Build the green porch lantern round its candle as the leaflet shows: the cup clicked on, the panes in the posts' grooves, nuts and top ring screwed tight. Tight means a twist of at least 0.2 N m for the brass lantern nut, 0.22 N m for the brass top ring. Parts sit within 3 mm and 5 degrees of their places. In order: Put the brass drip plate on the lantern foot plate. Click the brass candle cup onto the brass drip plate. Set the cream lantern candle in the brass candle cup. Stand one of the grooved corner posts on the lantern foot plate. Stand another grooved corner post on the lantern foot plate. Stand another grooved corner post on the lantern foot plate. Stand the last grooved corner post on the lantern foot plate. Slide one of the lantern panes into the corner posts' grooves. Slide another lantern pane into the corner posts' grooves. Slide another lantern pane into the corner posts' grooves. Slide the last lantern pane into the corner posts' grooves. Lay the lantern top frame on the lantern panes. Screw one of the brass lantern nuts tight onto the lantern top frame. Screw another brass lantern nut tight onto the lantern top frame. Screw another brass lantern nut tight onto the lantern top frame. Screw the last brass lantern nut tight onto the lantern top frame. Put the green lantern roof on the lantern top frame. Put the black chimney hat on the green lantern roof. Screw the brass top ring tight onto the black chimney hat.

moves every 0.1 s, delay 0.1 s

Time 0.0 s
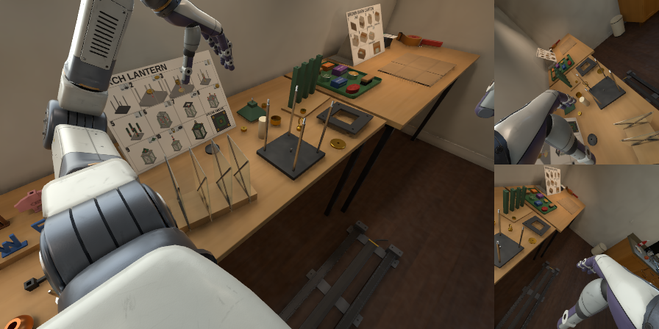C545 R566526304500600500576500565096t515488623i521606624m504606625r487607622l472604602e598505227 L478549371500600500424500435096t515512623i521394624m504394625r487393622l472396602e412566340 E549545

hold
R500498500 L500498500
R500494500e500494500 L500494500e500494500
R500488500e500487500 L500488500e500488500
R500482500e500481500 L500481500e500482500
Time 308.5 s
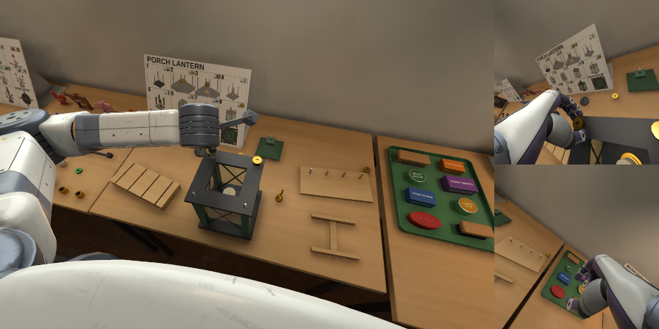C555 R620588296500600500526500597022t515521624i515573625m506543574r490540566l479540559e634549192 L474618343501600501533500406022t515472625i524436626m506435626r490460566l479461559e399575316 E514555

L498500498499556500500t500497500i500501500m500501500r501500500l501500500
L498500499500556500500t499497499m500502500r501500500
L499500500500554500500t498494498i499503499m500504498r500500499l500500499
L499500501500551500500m500504498r499500497l500500497
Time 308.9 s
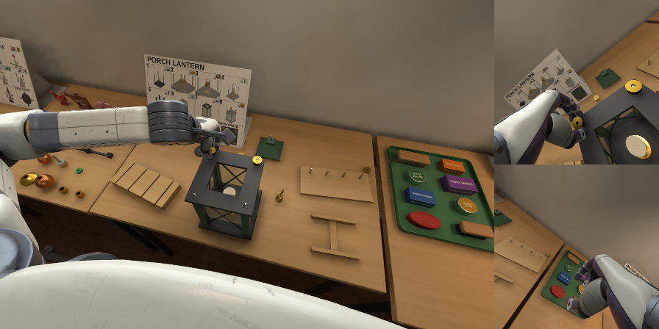C555 R620587296500600500526500597022t515521624i515573625m506543574r490540566l479540559e634549192 L475618343499600500458499409020t517471625i524436626m506436626r491460566l479461559e381566303 E514555

L499500501500547499500t498495499
L499500501500544499500t498494498r500500497l501500497
L499499501500542499500t498492498i500504499m500504499r500500497
L499499502500542499500t499492498l501499498
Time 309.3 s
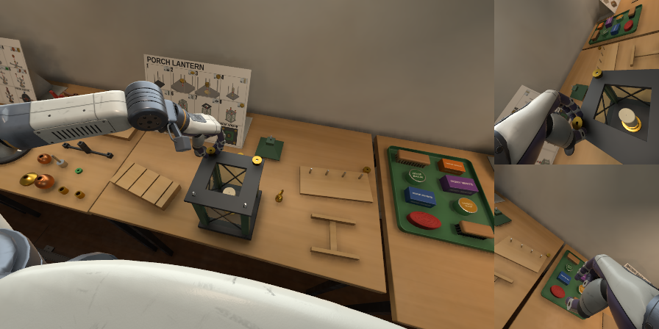C555 R620587296500600500526500597022t515521624i515573625m506543574r490540566l479540559e634549192 L474618343499600500411499454019t516470624i524437625m506436625r490460562l479461556e378562300 E514555

L500499502500543499500i499504499r500500497l500499498
L500500502499548499500l500500498
L500500502499554499500t498493498r500499497l500500498e525506527
L501500501499557499500t498494499l500499498
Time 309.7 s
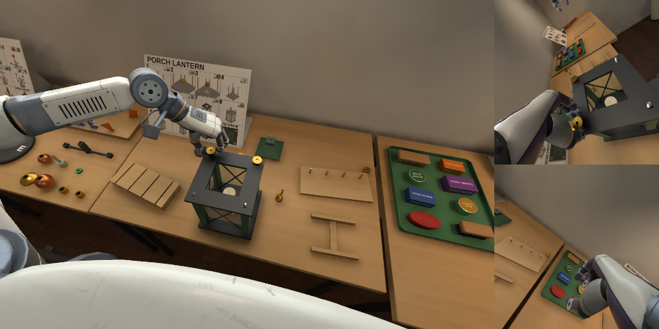C555 R620587296500600500526500597022t515521624i515573625m506543574r490540566l479540559e634549192 L474618343499600500400499506018t516470624i524437625m506436625r490460559l479460553e382564305 E514555

L501499501500558499500
L501499501499558499500t498495499i500503499r500499499
L502499501499559500500m500503499e544497532
L502500501500559500500t500498500i500501500m500501500
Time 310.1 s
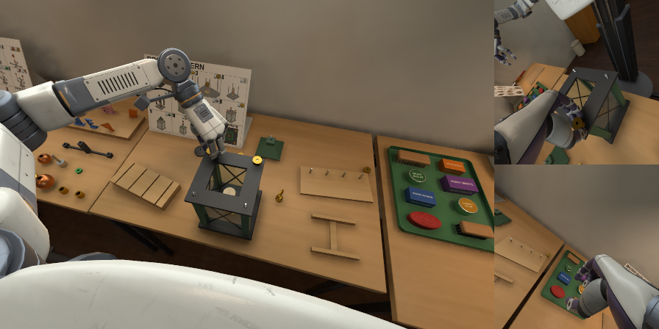C555 R620587296500600500526500597022t515521624i515573625m506543574r490540566l479540559e634549192 L474618343500600500443500582018t516470624i524438625m506436625r490459557l479459552e400566320 E514555

L502499501500556500500t500501500i500499500m500499500r500501500
L502499500499522500500t500503500i500497500m500497500e518498510
L502500500499479500500t499505500i500495500m500495500
L499500499499469500500m500495500
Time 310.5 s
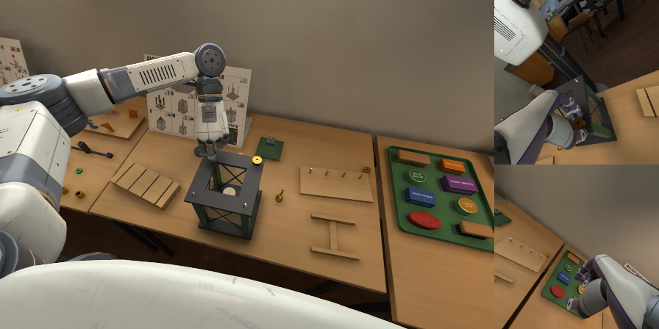C555 R619588296500600500526500597022t515521624i515573625m506543574r490540566l479540559e634549192 L474618344500600500494500600022t516473625i524436625m506435625r490459557l479459552e409565325 E514555

L498499499i500497500r500500502l500501501
L500499500500497500500i500498500r500500504l501502503
Lr500501504l500501505
L502500500500500500500t499500500r500500506
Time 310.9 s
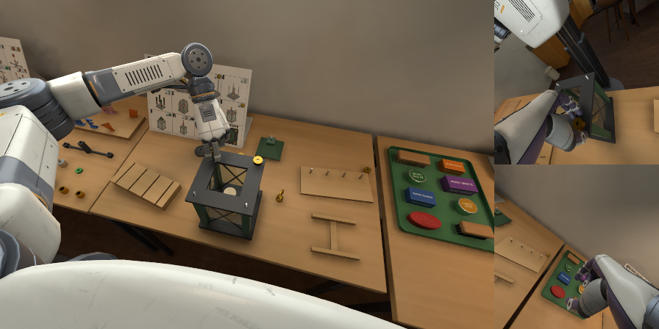C555 R620587296500600500526500597022t515521624i515573625m506543574r490540566l479540559e634549192 L474618344500600500467500594030t516476625i524431625m506430625r491460560l479461554e404565323 E514555

L500500500500491500500l500500502
L499500500500471500500l500500502
L499500500500452500500r499500502e464497476
L499500499500444499500l500500502
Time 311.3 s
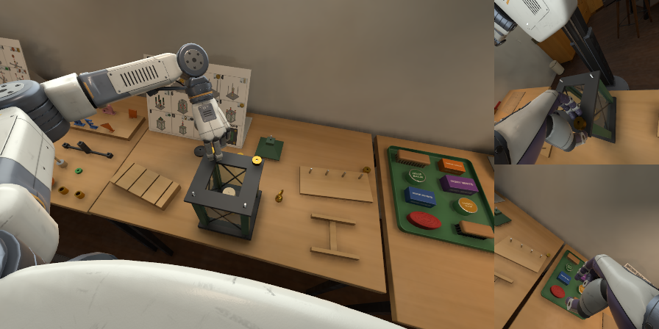C555 R620588296500600500526500597022t515521624i515573625m506543574r490540566l479540559e634549192 L474618344499600500443500582031t515476625i524431625m506430625r491460565l478461557e396565318 E514555

L500500499500443499500
L500500500500444499500e464490468
L500500500500447500500l501500501
L501499500501453499500
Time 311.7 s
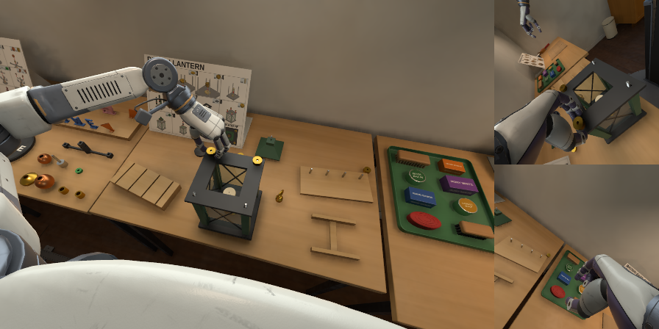C555 R620587296500600500526500597022t515521624i515573625m506543574r490540566l479540559e634549192 L474618344499600499401499516031t515476625i524431625m506430625r490460566l478461559e382561306 E514555

L501499499501456499500
L500500499500459499500
L500500499500459500500e495509491
L501500500500458500500e501520496
